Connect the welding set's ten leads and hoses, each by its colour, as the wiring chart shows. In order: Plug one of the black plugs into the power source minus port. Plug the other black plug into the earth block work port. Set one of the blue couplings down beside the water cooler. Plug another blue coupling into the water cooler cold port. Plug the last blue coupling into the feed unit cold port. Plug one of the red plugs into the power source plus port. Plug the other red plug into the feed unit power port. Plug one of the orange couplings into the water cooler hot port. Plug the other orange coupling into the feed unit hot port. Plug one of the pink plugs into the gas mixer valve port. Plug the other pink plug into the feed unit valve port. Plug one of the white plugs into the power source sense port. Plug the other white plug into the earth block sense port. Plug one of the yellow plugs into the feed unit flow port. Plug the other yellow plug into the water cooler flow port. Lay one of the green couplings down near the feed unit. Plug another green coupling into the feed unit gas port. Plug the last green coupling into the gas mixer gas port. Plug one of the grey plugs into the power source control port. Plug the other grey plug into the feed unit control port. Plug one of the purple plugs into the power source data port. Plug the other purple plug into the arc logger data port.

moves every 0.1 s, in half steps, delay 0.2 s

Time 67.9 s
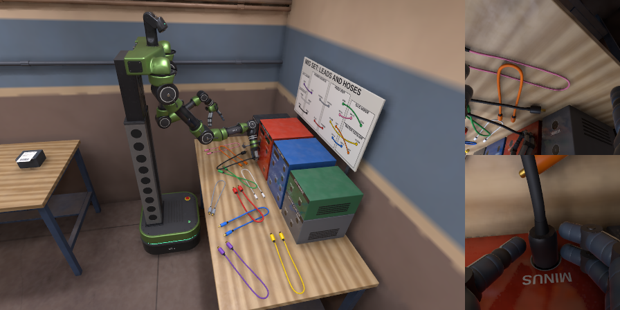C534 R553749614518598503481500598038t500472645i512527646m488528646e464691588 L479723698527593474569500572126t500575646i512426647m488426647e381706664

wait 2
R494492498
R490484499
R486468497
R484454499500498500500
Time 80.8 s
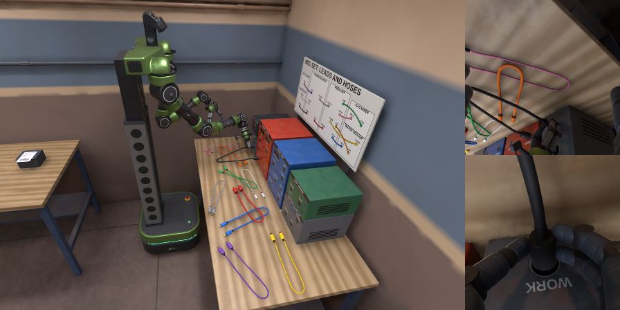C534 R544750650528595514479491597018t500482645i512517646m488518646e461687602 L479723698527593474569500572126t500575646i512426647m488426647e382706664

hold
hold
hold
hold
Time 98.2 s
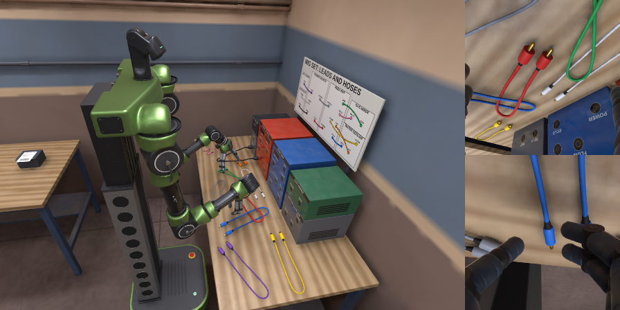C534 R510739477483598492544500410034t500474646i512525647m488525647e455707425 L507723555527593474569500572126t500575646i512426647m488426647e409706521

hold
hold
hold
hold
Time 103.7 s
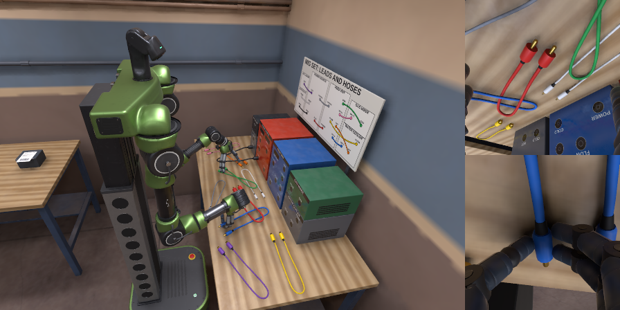C534 R500759472484598490550499413013t500485645i512516646m488515647e443708418 L507723554527593474569500572126t500575646i512426647m488426647e410706520

R498482500t500524487
R502462500t500524488
R506442502502496496500
R512424503505490486500
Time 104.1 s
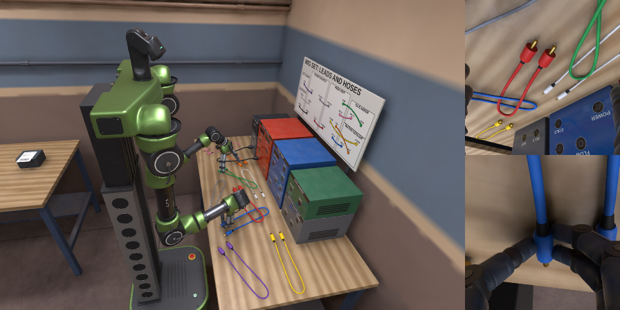C534 R500758472484598491550500413011t500487644i512516646m488515646e443708418 L507723554527593474569500572126t500575646i512426647m488426647e410706520

R516416505507482474500
R518420505508476464500
R518432507508472460500
R520444507508472460500
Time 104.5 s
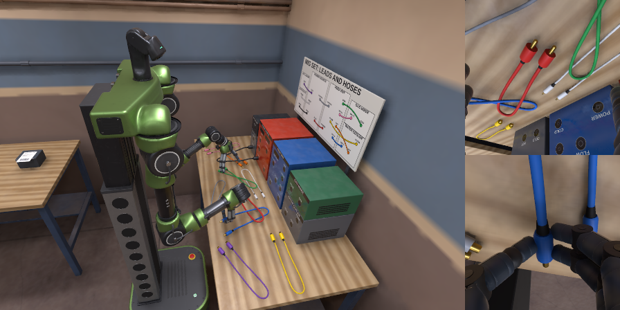C534 R502746473493600493555498417011t500487644i512516646m488515646e443708418 L507723554527593474569500572126t500575646i512426647m488426647e410706520

R520452507506474460500
R520456507506474462500
R522458507504474462500
R522460507504474464500
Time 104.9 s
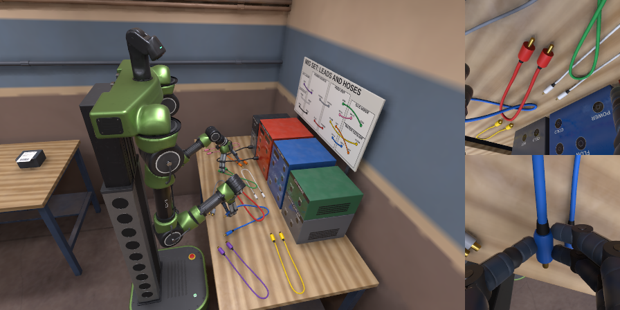C534 R506737474516599497565487425011t500487644i512516646m488514646e441707416 L507723554527593474569500572126t500575646i512426647m488426647e410706520

R522460507502474464500t500523488i500479490
R520460507502476466500
R520458509500476466500
R520458507500476466500
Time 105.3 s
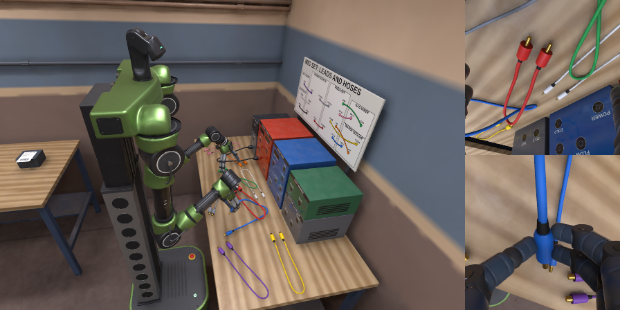C534 R511731475535593503572475435011t500487644i512516646m488514646e439707415 L507723554527593474569500572126t500575646i512426647m488426647e410706520

R520460507498476466500
R520460505498476466500
R520460505496476466500
R520460505496476468500t500513493i500490496m500488495
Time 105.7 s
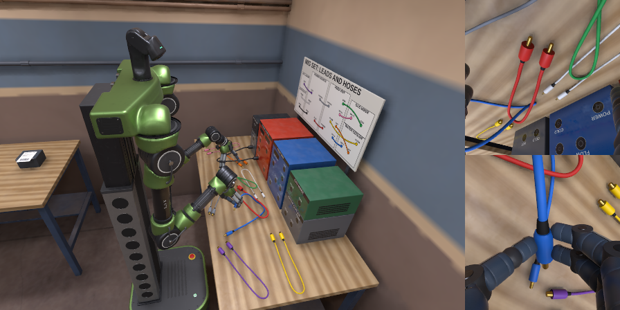C534 R515724477551585508574461445007t500489643i512514645m488513646e438707414 L507723554527593474569500572126t500575646i512426647m488426647e410706520

R520460507494476470500i500491497
R494506498500504506500t500492507i500505505m500504504
Ri500504505m500503504
Rt500494506i500502504
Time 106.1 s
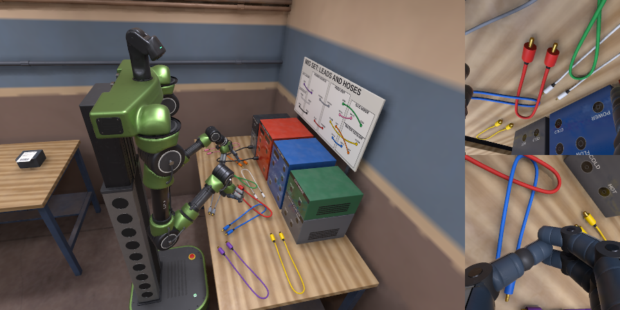C534 R518718478563576514573448455000t500500639i512505642m488504643e438707413 L507723554527593474569500572126t500575646i512426647m488426647e410706520

Rt500499503i500498502m500498502
Rt500500501i500497500m500499500
Rt500502499i500499499
Rt500489503i500512503m500512503
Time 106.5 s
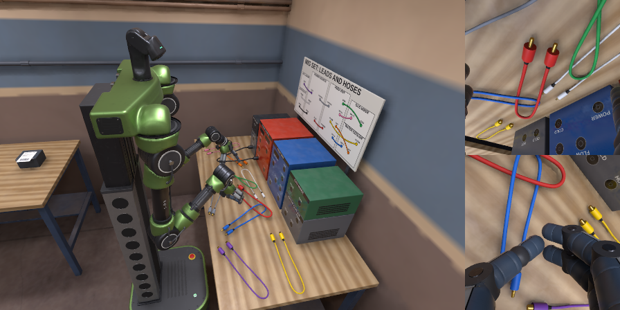C534 R517721477558581511574454450000t500494646i512507647m488506647e438707413 L507723554527593474569500572126t500575646i512426647m488426647e410706520

Rt500470506i500535506m500535506
Rt500447505i500557503m500557503
Rt500448500
Rt500463496
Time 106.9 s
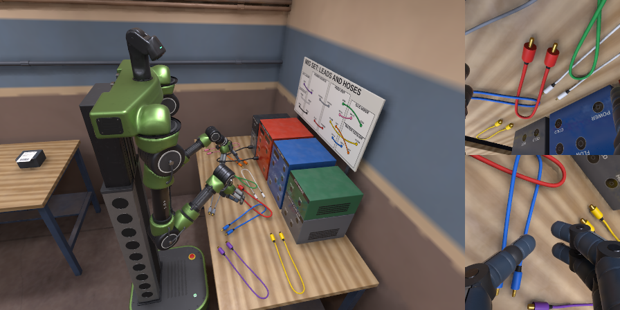C534 R516721477558581511574454450048t500469652i512534653m488534653e438707413 L507723554527593474569500572126t500575646i512426647m488426647e410706520

Rt500475493i500521494m500521494
hold
Rt500492497
R498496500 L498496500
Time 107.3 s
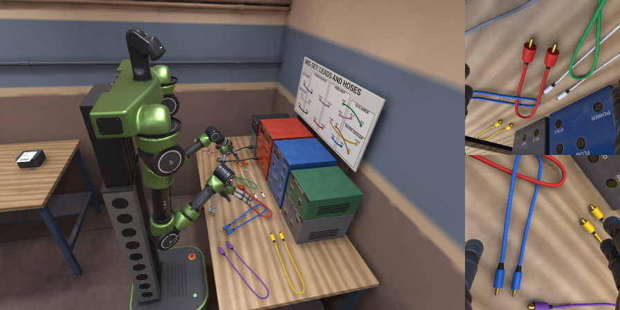C534 R516721477558581511574454450125t500428646i512570648m488569648e438707413 L507723554527593474569500572126t500575646i512426647m488426647e410706520

R498486500e498486498 L498486500e500486500
R498470500m500501500e498470498 L498468500e500470500
R498454498e498454498 L498454498e500454500
R498448498e498446498 L498448498e500446500
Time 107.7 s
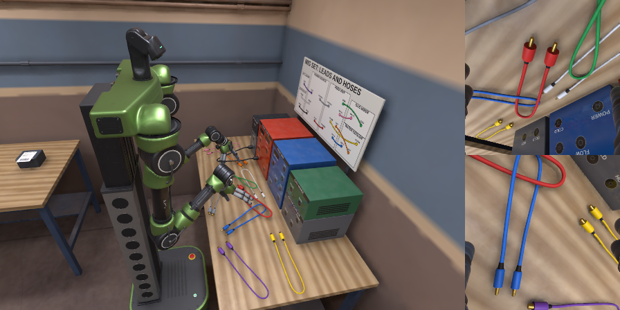C534 R516719477558581511574454450126t500425645i512574647m488573646e438705413 L507721555527593474569500572126t500575646i512426647m488426647e410705521

R498454498e498452498 L498454498e498452500
R498470498 L498470498
hold
hold
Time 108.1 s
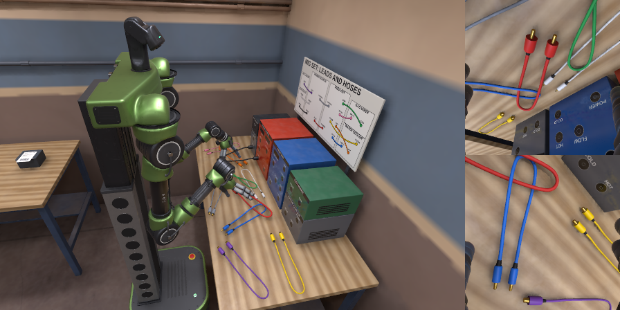C534 R516712477558581511574454450126t500425645i512574646m488574647e438698413 L507714554527593474569500572126t500575646i512426647m488426647e410697520

hold
R498496500
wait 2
R498504498500502502500t500501500i500499500 L498498500
R496512496500504506500t500506502i500496501m500496501
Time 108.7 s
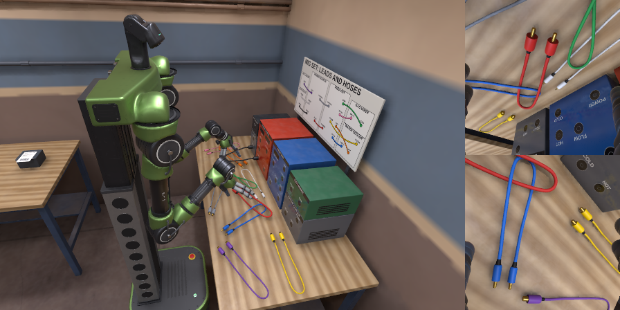C534 R516711477558581511574454450126t500425645i512574646m488574647e438698413 L507713554527593474569500572126t500575646i512426647m488426647e410697520

R492524492501506512500t500504500i500496500m500497500
R487536491499510518500t500509500i500491500m500491500
R483550487497512524500t500510499i500489499m500489499
R483560485495516528500t500510499i500489499m500489499
